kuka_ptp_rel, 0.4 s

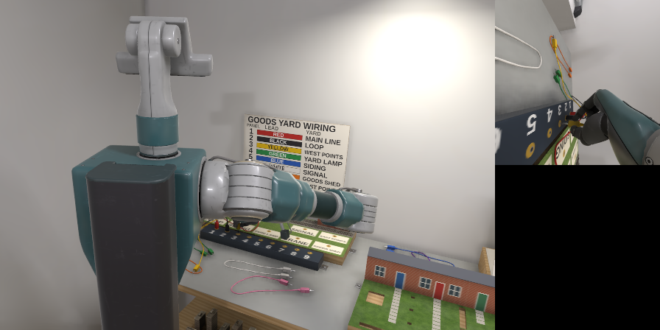R joints 58 53 -78 83 141 -40 -135, 594 -118 71, 60 39 -70, -35 91 20, 1, tips 12 35 124, 16 56 126, 7 45 63, -10 43 55, -22 42 51. Torso joints 728. Camera -616 -199 675, 95 4 -30, 5 -100 2

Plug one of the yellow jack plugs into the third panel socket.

PTP_REL {A1 2.48, A2 1.36, A3 -0.92, A4 1.97, A5 -1.48, A6 -1.12, A7 4.11}
GRIP(0.4)
SET_thumb({thumb_x -0.2, thumb_y -1.2, thumb_z 0.7})
